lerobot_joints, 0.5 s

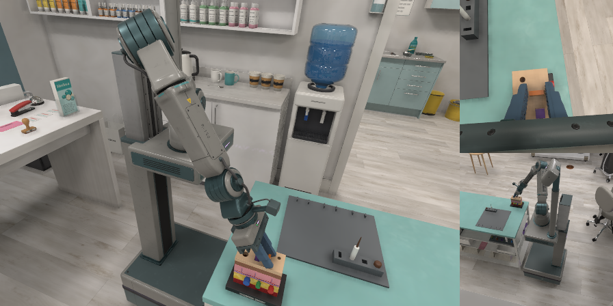R joints 79 46 37 117 -138 -4 -98, 477 -337 134, 57 1 -82, 2 -100 0, 25. Torso joints 585. Base. Camera 515 -763 666, -30 81 -50, 93 37 5
{"j1.pos": 78.8, "j2.pos": 46.5, "j3.pos": 36.6, "j4.pos": 116.6, "j5.pos": -138.3, "j6.pos": -4.3, "j7.pos": -98.5, "grip.pos": 22, "t1.pos": 584.6, "forward.pos": 0.0, "left.pos": 0.0, "turn_left.pos": 0.0}

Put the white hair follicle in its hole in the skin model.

{"j1.pos": 79.0, "j2.pos": 44.1, "j3.pos": 36.3, "j4.pos": 117.4, "j5.pos": -137.9, "j6.pos": -5.9, "j7.pos": -98.0, "grip.pos": 25, "t1.pos": 584.6, "forward.pos": 0.0, "left.pos": 0.0, "turn_left.pos": 0.0}
